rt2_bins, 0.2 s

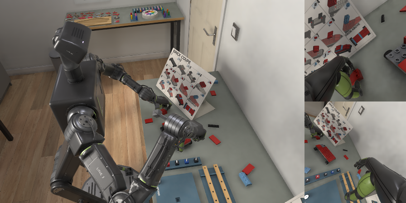R 444 -267 325, 0 1 -100, 77 64 0, 84, tips 15 -3 124, 24 96 126, 6 97 126, -10 40 66, -22 39 59. L 422 222 8, 3 1 -100, -93 -37 -3, 22, tips 17 -22 107, 17 -72 108, 6 -44 64, -10 -42 56, -22 -41 51. Base. Camera 260 -811 1061, 7 73 -68, 99 -14 -5

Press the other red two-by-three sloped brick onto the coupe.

0 128 128 128 128 128 128 30 128 128 128 128 128 128 128 128 128 128 128 128 128 128 128 128 127 129 128 128 128 201 128 128 128 128 128 127 128 129 132 128 129 132 128 129 132 128 128 128
